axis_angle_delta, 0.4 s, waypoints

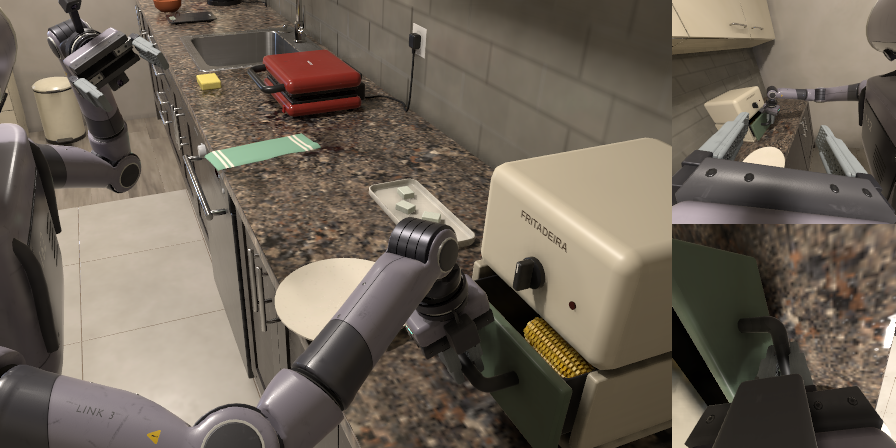R 624 -271 91, 35 -1 -94, -94 0 -35, 18. L 293 167 376, 37 -93 -9, -86 -30 -41, 94. Camera 265 -763 652, 30 81 -51, 94 -35 0

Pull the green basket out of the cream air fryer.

right position: -10.6 0.0 -0.3; rotation: 0.26 0.66 -0.71 0.5; gripper: 1.6
left position: 0.0 0.0 0.0
